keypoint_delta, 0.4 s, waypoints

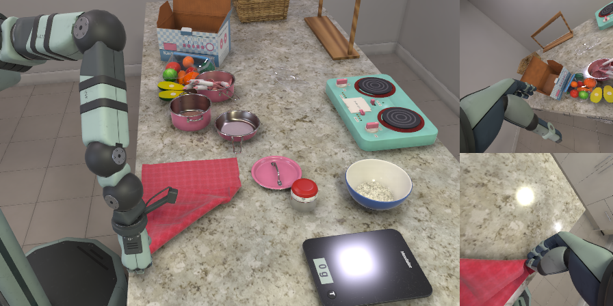R -196 721 558, -6 85 53, 8 53 -84, 0, tips 12 33 104, 18 45 105, 3 45 105, -11 47 103. L -364 296 1271, 0 100 0, -61 0 -79, 81, tips 13 10 103, 18 -89 104, 3 -89 105, -11 -90 102. Camera 741, -2 63 78, 100 3 0

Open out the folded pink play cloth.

R498485520506540429511530376t500488500i500513500m500513500r501511498 L500500501500500499500500499
